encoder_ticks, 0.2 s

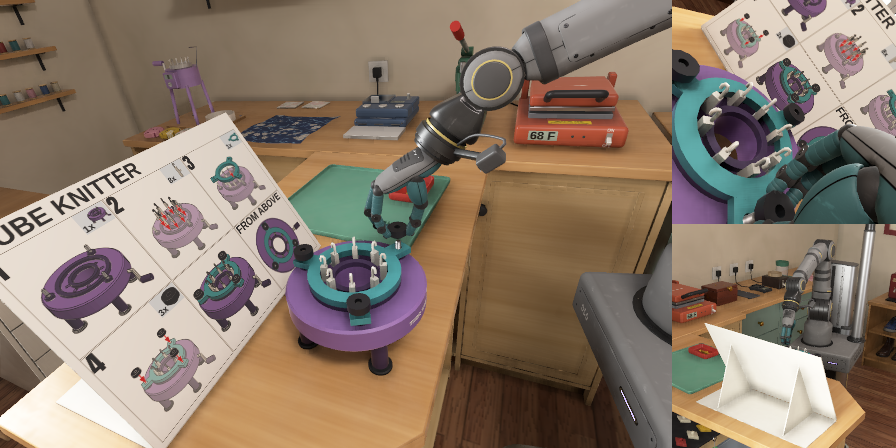R joints -10 -9 -14 123 7 29 -15, 456 -1 137, 1 0 -100, 100 9 1, 18, tips 13 24 104, 18 54 105, 3 56 105. Torso joints 539. Base. Camera 419 448 425, 23 -82 -52, -97 -20 -11
1931,1949,1890,3451,2132,2373,1877,18,13,24,104,18,54,105,3,56,105,539,0,0,2048

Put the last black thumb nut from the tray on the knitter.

1929,1950,1893,3453,2132,2369,1882,4,15,44,97,17,43,101,4,49,103,539,0,0,2048
